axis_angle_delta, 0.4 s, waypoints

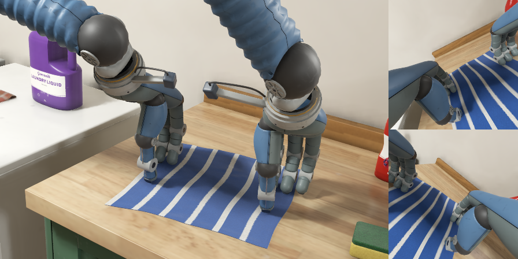R 764 -533 936, 0 0 -100, 98 21 0, 55, tips 27 35 197, 37 115 199, 7 116 199, -22 118 194. L 714 -303 936, 2 -6 -100, -98 -21 0, 57, tips 26 -33 198, 37 -116 200, 7 -116 199, -22 -118 194. Camera -45 -854 1428, 78 48 -41, 55 -83 6

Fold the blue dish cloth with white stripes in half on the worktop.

right position: 0.0 0.0 -0.2; rotation: 0.02 -0.89 -0.45 0.1; gripper: 5.9; thumb: -0.1 -0.2 0.1; index: 0.0 0.2 0.1; middle: 0.0 0.1 0.0; ring: 0.0 0.1 0.0
left position: -0.2 0.0 -0.4; rotation: -0.80 0.42 -0.42 0.2; gripper: 5.8; thumb: 0.0 0.0 0.0; index: 0.0 0.0 0.0; middle: -0.1 -0.1 0.1; ring: 0.0 -0.1 0.0
